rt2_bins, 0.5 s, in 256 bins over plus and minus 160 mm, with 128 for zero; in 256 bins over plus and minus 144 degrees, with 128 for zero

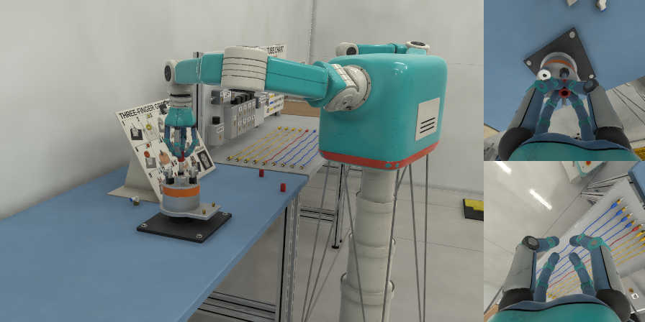R 315 -360 227, 0 0 -100, 97 23 0, 26, tips 0 -20 123, 20 0 123, 0 20 123, -20 0 123. L 371 494 190, 0 0 -100, 52 -86 0, 11, tips 0 10 122, 10 0 123, 0 -14 123, -15 0 123. Base. Camera -556 1462 536, 57 -77 -26, -80 -60 3

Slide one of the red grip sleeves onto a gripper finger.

0 128 128 128 128 128 128 201 128 128 128 128 128 128 128 128 128 128 128 128 128 128 122 128 128 128 254 128 128 128 129 127 129 127 128 128 128 128 128 128 128 128
